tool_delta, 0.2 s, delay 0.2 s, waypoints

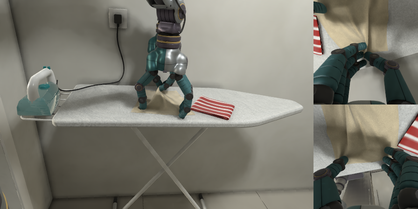R 51 356 728, 1 100 0, 99 -1 -13, 130, tips 0 -82 231, 37 78 234, 0 77 234, -37 77 234. L 48 333 931, 2 100 -1, -96 2 29, 0, tips 0 9 229, 37 -8 233, 0 -18 236, -37 -8 233. Camera 1262, 3 43 90, 100 -7 0

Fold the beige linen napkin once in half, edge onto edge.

R499491502500500500494t500503501i500498500m500498501r500499500 L499500501500500500501t500495498i500501500m500510496r500500500
